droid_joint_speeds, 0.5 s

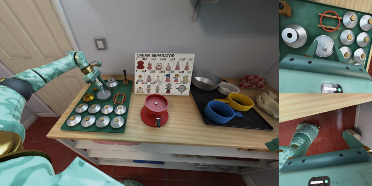R joints 96 71 -73 119 -130 131 -21, 400 -340 216, 0 0 -100, 37 -93 0, 110. L joints 69 69 -60 73 -108 101 -106, 505 458 106, 11 -41 -91, -97 -26 0, 50. Torso joints 327. Base. Head 23 43. Camera 147 32 508, 67 28 -68, 39 -92 0

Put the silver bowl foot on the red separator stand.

[0.00, 0.00, 0.00, 0.00, 0.00, 0.00, 0.00, 0.00, -0.12, -0.03, 0.00, -0.04, 0.05, -0.14, 0.00, 0.55, 0.000, 0.000, 0.000, 0.000, 0.00, 0.00]
